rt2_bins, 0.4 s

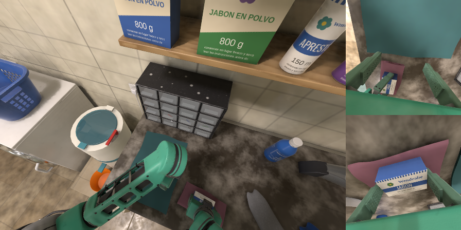R 337 -49 33, 34 7 -94, -20 98 0, 89. L 330 117 123, 0 0 -100, 98 18 0, 101. Base. Camera 253 44 750, 41 34 -85, 64 -77 0

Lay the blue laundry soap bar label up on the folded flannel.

0 128 128 128 128 128 128 0 128 128 128 128 128 128 8 128 128 128
